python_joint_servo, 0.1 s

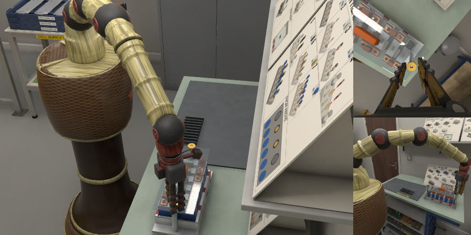R joints 54 60 14 45 0 61 91, 508 -655 145, 0 0 -100, 57 -82 0, 34. Torso joints 407. Base. Camera 707 -1544 1136, -16 79 -59, 99 16 -4
arm.servo_j([0.941, 1.053, 0.240, 0.782, -0.003, 1.060, 1.595])
arm.gripper.move(0.034)
torso.move(0.407)
base.move(0.000, 0.000, 0.000)

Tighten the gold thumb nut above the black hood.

arm.servo_j([0.941, 1.053, 0.240, 0.782, -0.003, 1.060, 1.106])
